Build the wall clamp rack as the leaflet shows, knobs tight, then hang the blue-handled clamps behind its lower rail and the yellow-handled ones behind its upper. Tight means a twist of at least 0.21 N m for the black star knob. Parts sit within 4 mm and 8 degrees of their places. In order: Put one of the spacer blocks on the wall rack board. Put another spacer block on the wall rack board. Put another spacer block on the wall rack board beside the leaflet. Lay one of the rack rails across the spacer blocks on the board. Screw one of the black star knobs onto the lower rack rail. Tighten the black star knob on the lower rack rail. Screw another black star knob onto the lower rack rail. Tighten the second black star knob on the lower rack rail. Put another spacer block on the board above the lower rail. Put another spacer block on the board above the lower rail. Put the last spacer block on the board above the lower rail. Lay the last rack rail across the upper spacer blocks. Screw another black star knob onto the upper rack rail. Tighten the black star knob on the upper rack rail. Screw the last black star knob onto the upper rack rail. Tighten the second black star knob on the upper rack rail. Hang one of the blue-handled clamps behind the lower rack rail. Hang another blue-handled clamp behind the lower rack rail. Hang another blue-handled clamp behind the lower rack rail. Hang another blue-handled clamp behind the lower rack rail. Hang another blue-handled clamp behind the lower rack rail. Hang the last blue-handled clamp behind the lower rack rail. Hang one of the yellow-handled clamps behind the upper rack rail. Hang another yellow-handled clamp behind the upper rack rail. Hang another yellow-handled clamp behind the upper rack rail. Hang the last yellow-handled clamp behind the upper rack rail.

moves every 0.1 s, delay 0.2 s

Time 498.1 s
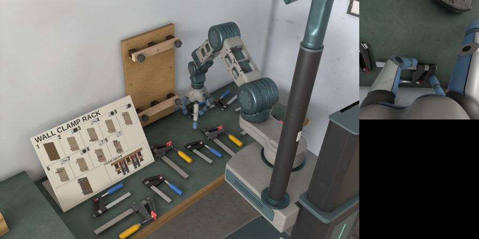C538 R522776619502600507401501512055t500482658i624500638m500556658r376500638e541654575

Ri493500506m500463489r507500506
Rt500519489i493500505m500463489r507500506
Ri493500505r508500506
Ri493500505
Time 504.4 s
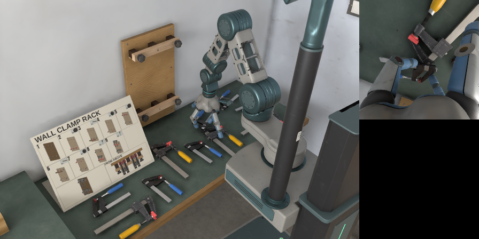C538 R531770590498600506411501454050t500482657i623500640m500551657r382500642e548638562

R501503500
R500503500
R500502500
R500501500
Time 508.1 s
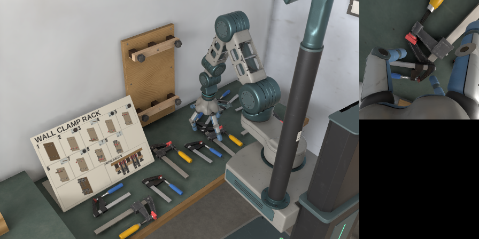C538 R530772589497600507411500454089t500446657i624500638m500554658r376500638e546639563

R496499497507501505500
R496500496507501504500
R497500496506501504500
R498499497506500504500
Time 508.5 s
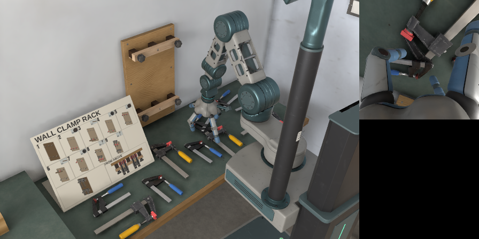C538 R527772588491598516410499456089t500446657i624500638m500554658r376500638e544638561

R499499498505500504500
R499500498504501503500
hold
hold
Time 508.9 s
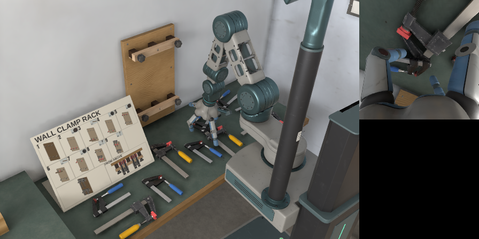C538 R526771587486596524410498456089t500446657i624500638m500554658r376500638e543638560

hold
R500500500500498499500
R499502499501495497500
R499502498501494497500
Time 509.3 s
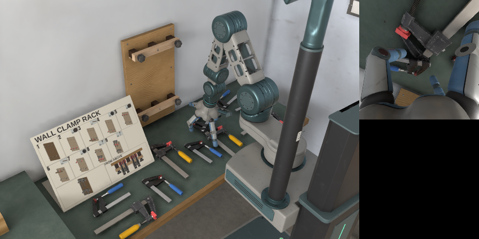C538 R526772587486596524410498456089t500446657i624500638m500554658r376500638e543638560

hold
R501500499500499499500
hold
Ri501500499
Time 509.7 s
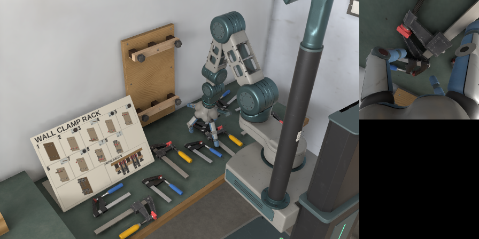C538 R526772586488596524413501451089t500446657i624500638m500554658r376500638e542638559

Ri502500498
hold
Rt500505500i500500499m500495500
Ri499500501
Rt500505500m500495500
Rt500505500m500495500
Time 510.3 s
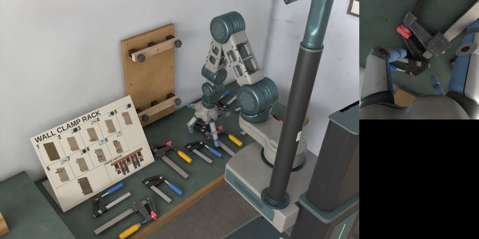C538 R526772586488596524413501451085t500448657i625500637m500552658r376500638e542638559

Rt500505500m500495500
Rt500505500m500495500
Rt500505500m500495500
Rt500505500m500495500
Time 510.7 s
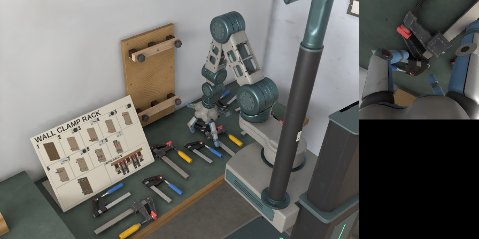C538 R526772586488596524413501451073t500455657i624500638m500547658r376500638e542638559

Rt500505500m500495500
Rt500505500m500495500
Rt500505500m500495500
Rt500505500m500495500
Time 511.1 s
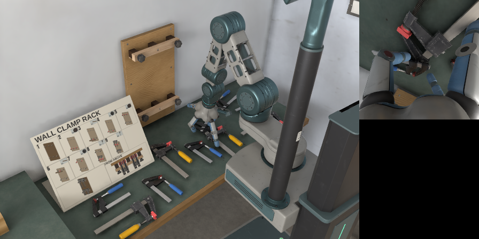C538 R526772586488596524413501451062t500460657i624500638m500541658r376500638e542638559

Rt500505500m500495500
Rt500505500m500495500
Rt500501500m500499500
Rt500507497i498500502m500487495r501500501
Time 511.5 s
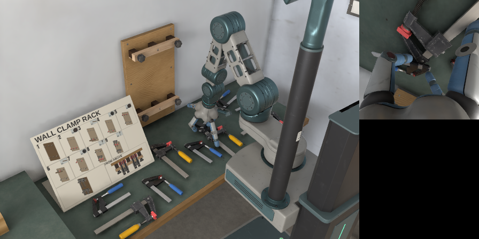C538 R526772586488596524413501451051t500466658i624500638m500536658r376500638e542638559

Rt500515493i495500504m500475489r505500504
Rt500521490i493500506m500466483r507500506
Rt500516493i493500506m500474487r507500506
Rt500508498i493500505m500488495r507500505
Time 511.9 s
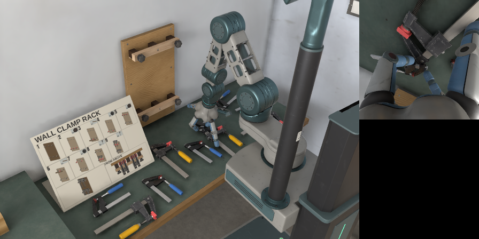C538 R526772586488596524413501451019t500479652i621500641m500517650r380500642e542638559

Rt500502502i493500505m500500503r507500505
Rt500502502i493500505m500501504r507500505
R500500500500500500500t500504500i493500505m500498502r507500505
Rt500506498i493500505m500495499r507500505
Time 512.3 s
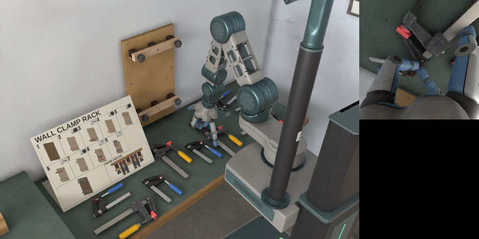C538 R526772586488596524413501451000t500487651i615500646m500506646r388500648e542638559

Rt500507497i493500505m500493497r506500503
Rt500504499i493500505m500496499r503500502
Rt500504498i493500504m500495498
Ri497500502m500496498r501500501
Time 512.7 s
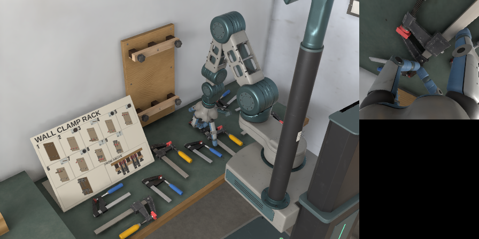C538 R526772586488597523413501451000t500490651i610500649m500504647r395500652e542638559

R500497502499500500500t500493502i501500499m500509504r496500497
R500493502498500499500t500479505i505500497m500531509r487500490
R500489502495500497500t500465506i512500491m500540510r485500489
R499486502493500496500i513500490m500536506r486500490
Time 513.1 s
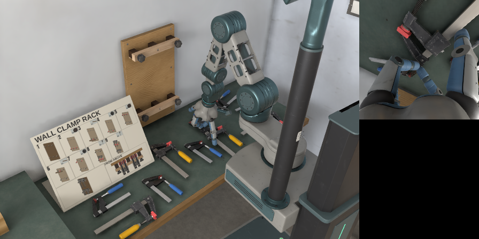C538 R526770586490597521413501452024t500476655i612500648m500520653r388500648e543637558

R498486506493501496500t500480501i508500493m500523502r492500493
R498488509493502496500t500492500i506500495r495500495
R497490511493502496500
R496492513494501497500
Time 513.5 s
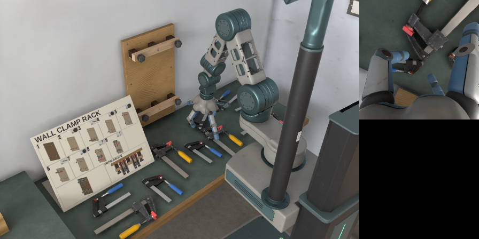C538 R526765588495599512412501453077t500451657i622500640m500548657r377500639e546634556

R497494511495501498500
R498497509497501498500
hold
hold
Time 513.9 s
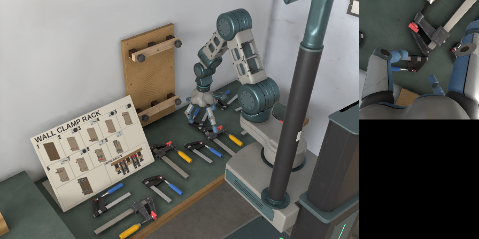C538 R525762593499600505411501454079t500451657i624500638m500549657r376500638e547635558

hold
R500502501501499500500t500505500m500495500
R499504503502499499500
R498507504504499498500
R498510504506498497500t500504500m500496500
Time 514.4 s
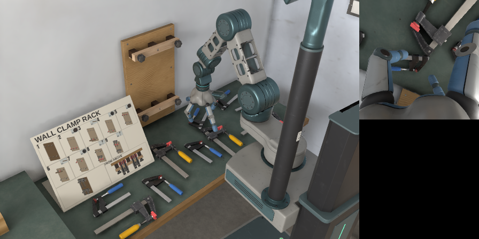C538 R525763593500600506411503454073t500454657i624500638m500547657r376500638e546636559

R498512503506498496500t500504499i499500501m500493499
R499512502506498497500t500502500i499500500m500497500
R499512501505498498500t500505499i499500501m500492498r501500501
R500511499504499498500t500499501i501500499m500501501r500500499
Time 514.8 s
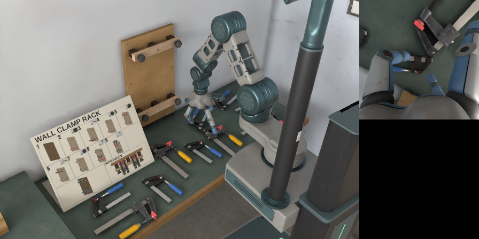C538 R524767595504599513413510452064t500458657i624500638m500542657r376500638e540639559

R500510499i501500499
R500507499502500499500r499500499
R500504500t500499500
hold
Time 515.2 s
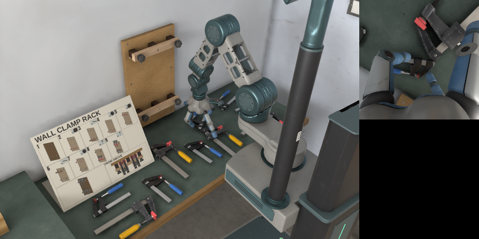C538 R524772595506598517414514451064t500458658i624500638m500541657r377500638e536642560

hold
hold
R500501498500499501500
R500502496
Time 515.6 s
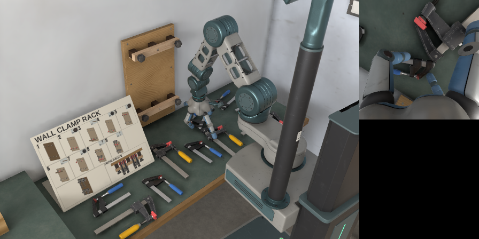C538 R524772595506598518414515451065t500458657i624500638m500542658r376500638e536642560

hold
R500500499500500501500
hold
hold
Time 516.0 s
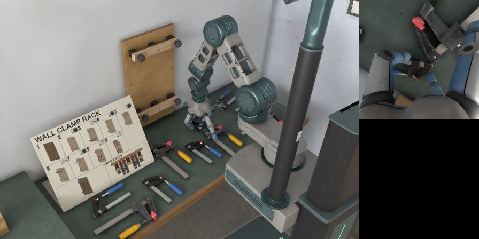C538 R524773594505598519414514451065t500458657i624500638m500542658r376500638e536642560

hold
R499500500500500499500
R499501501501500498500
hold
R500500500
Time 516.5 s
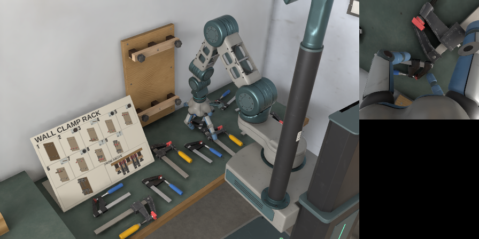C538 R524773594506598519414514451065t500458657i624500638m500542658r376500638e535642560

Ri499500501
Ri500500501
Rt500505500m500494500
hold
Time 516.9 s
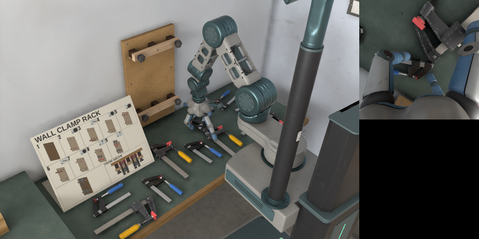C538 R524773594506598519414515451065t500458657i624500638m500542658r376500638e535642559

Rt500505500
Rt500505500m500494500
Rt500502500m500499500
Rt500507497i499500501m500487495r503500502
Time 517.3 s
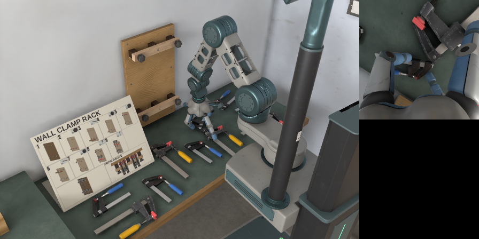C538 R524773594506598519414515451054t500463658i624500638m500537658r376500638e535642559

Rt500515494i496500504m500474489r507500506
Rt500522491i493500506m500465483
Ri493500506r507500505
Ri493500506r507500505
Rr507500505
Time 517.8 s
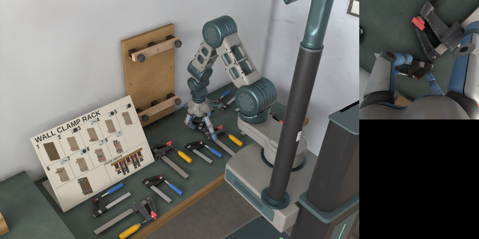C538 R524773594507598519414515451050t500465657i622500640m500535657r382500643e535642559

Ri493500505r507500505
R500500501501500500500i493500506r507500505
Rr507500504
Ri493500505r507500504
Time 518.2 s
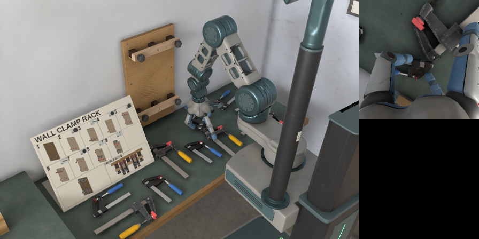C538 R524773594507598519414515451050t500465656i620500642m500535657r390500648e535642559

Rr508500504
hold
Ri493500505r506500503
hold
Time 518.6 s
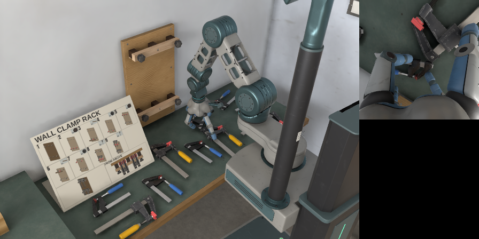C538 R524773594507598519414516451050t500465656i619500643m500535657r398500653e535642559

hold
Rt500519493i509500491r501500500
Ri511500490r513500505
Ri509500491r513500505
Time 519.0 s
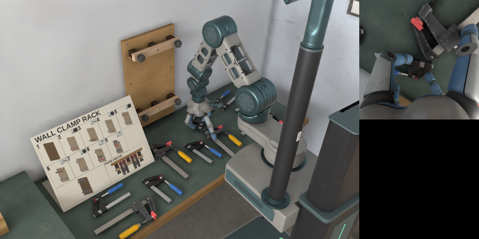C538 R524773594507598519414516451050t500465657i619500642m500535657r402500655e535642559

Rr514500505
Ri499500501r510500503
Ri500500501r507500502
Rr506500501
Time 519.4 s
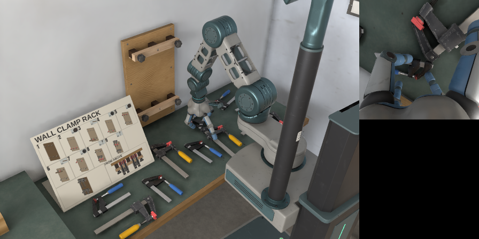C538 R524773594507598520414516451050t500465657i625500637m500535657r417500661e535642559

Ri499500501
hold
hold
R500499500
R499497500
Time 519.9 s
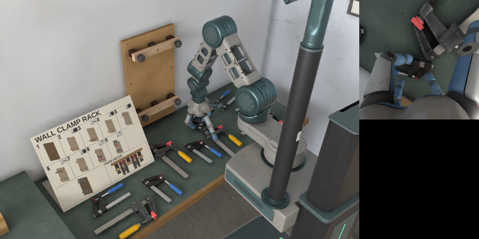C538 R524773594507598520414516451050t500465657i625500637m500535657r423500662e535642559

R499494501
R499492501
R500489501
R500486501
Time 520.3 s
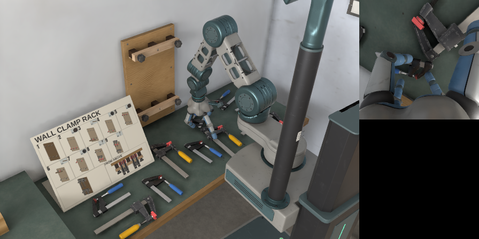C538 R523771595507598520414516451050t500465657i625500637m500535657r423500662e536641558

R499484501
R500483500
R500482499
R501482499
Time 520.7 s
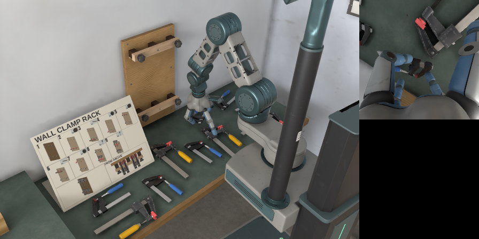C538 R523764595507598519414516451050t500465657i625500637m500535657r423500662e539637555

R501484499
R501487499
R501491499
R501494500
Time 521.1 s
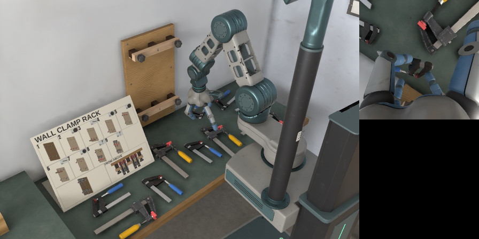C538 R524758594507598520414516451050t500465657i625500637m500535657r423500662e543633551

hold
R500499500
hold
hold
Rr502500499
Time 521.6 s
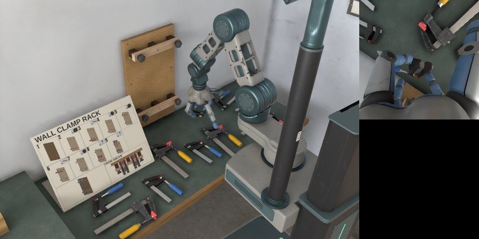C538 R524757594507598519414516451050t500465657i625500637m500535657r423500662e543633550

Rr514500502
Rr514500502
Rr514500502
Rr513500501
Rr510500500
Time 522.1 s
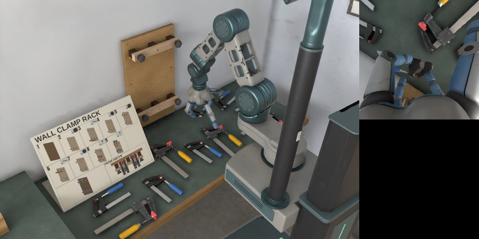C538 R524757594507598519414516451050t500465657i625500637m500535657r436500663e543633550

hold
hold
hold
hold
hold
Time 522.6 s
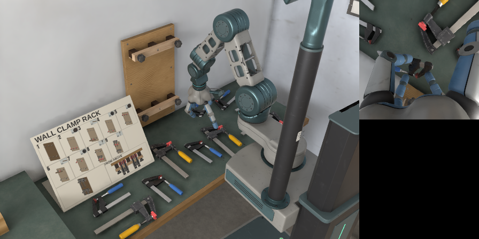C538 R524757594507598519414516451050t500465657i625500637m500535657r446500663e543633550

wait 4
Rr509500499
hold
Rr509500499
Rr506500498
Rr505500498
Rr504500498
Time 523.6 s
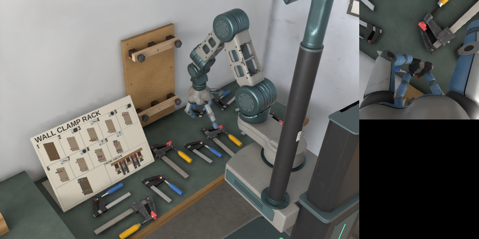C538 R524757594507598519414516451050t500465657i625500637m500535657r455500662e543633550

hold
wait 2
Rr508500500
Rr506500501
Rr506500501
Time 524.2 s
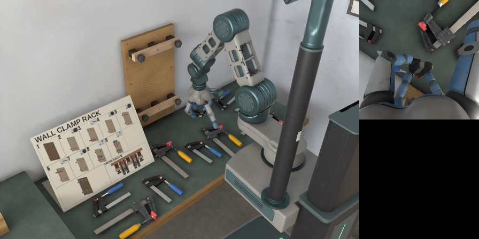C538 R524757594507598519414516451050t500465657i625500637m500535657r460500660e543633550

Rr507500500
Rr509500499
Rr509500498
Rr509500498
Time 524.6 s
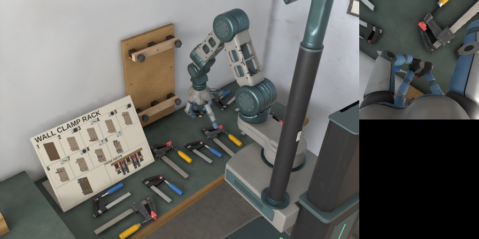C538 R524757594507598519414516451050t500465657i625500637m500535657r469500661e543633550

hold
hold
R500494499499501502500r508500498
R501487497497502504500r508500498
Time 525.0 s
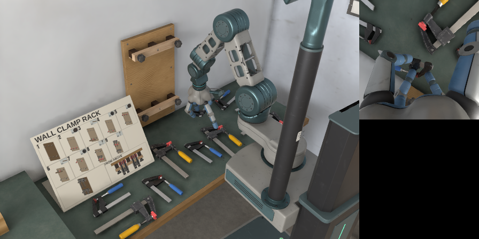C538 R524757594507598519414516451050t500465657i625500637m500535657r476500659e543633550

R501481496495504506500r506500499
R500477495493505508500r502500500
R499475494492505508500r500500501
R499475494492504508500r499500501
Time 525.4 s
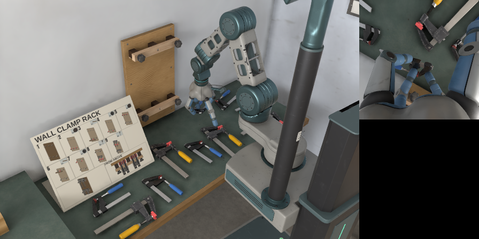C538 R523750592499599513411505455050t500465657i625500637m500534657r480500659e551629548

R497476494492504509500
R497477495492505509500
R497478495492505509500
R495479494492505509500
